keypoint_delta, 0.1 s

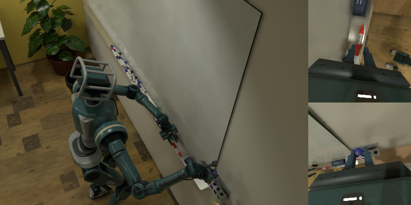R 357 1462 892, 66 68 33, 44 1 -90, 23. L 167 1679 1257, 38 91 -16, -86 29 -42, 25. Base. Camera 2519, 2 72 69, 100 -2 0

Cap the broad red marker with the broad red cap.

R499504501510501478490501519 L504511502 B500500500
